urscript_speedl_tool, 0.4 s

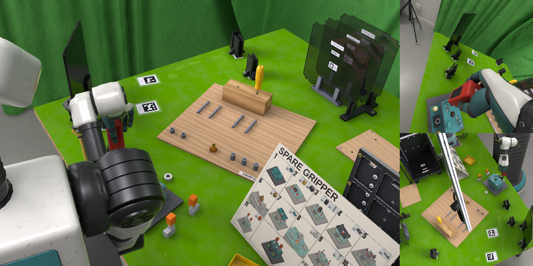R -215 813 926, 1 100 -1, -9 1 100, 36, tips 14 22 124, 21 72 126, 4 74 126, -12 62 121, -28 67 109. Base. Camera 1088, 2 66 75, 100 -3 0

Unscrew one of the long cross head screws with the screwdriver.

speedl(in_tool([-0.001, 0.002, -0.007, 0.00, 0.00, 0.00]), a=5)
rq_move(200)
set_thumb([0.000, 0.000, 0.000])
set_index([0.000, 0.000, 0.000])
set_middle([0.000, 0.000, 0.000])
set_ring([0.000, 0.000, 0.000])
set_little([0.000, 0.000, 0.000])
set_base([0.000, 0.000, 0.000])
